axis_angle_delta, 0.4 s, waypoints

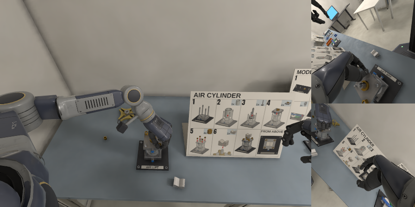R 401 -293 290, 0 0 -100, 87 50 0, 34, tips 15 22 125, 23 71 125, 6 71 125, -10 41 66, -21 39 60. L 408 86 129, 0 0 -100, 20 98 0, 0, tips 22 -44 122, 16 -56 125, 6 -44 66, -10 -41 59, -21 -40 53. Base. Head 15 45. Camera 109 20 668, 68 18 -71, 26 -97 0

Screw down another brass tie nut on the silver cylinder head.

right position: 0.1 -0.1 -0.1; rotation: -0.34 0.94 0.01 0.1; gripper: 3.4; thumb: 0.0 0.0 0.0; index: 0.1 0.0 0.0; ring: 0.0 0.0 -0.1; little: 0.0 0.0 0.0
left position: 0.5 0.1 -0.1; rotation: 0.29 -0.60 0.74 0.4; gripper: 1.3; thumb: -0.7 1.8 0.2; index: -0.1 -1.0 0.1; middle: 0.0 0.0 0.4; ring: 0.0 0.1 0.4; little: 0.0 0.1 0.5
base: 0.0 0.0 0.0
head: 0.0 -0.1
